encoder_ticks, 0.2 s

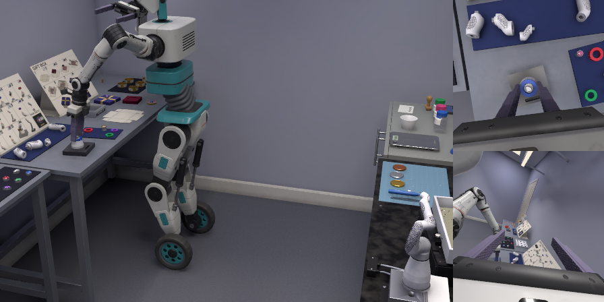R joints 69 21 -33 139 -115 64 21, 321 87 543, 28 96 -7, 94 -26 21, 128. L joints 6 115 -50 118 -88 31 18, 300 506 70, 18 0 -98, 3 -100 0, 45. Torso joints 385. Base. Camera -1066 2657 1041, 27 -88 -39, -96 -29 0
2830,2292,1675,3628,743,2777,2282,128,2114,3355,1483,3391,1044,2406,2251,45,385,0,0,2048

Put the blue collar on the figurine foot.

2830,2292,1675,3627,742,2777,2282,128,2111,3351,1484,3389,1038,2405,2256,35,385,0,0,2048
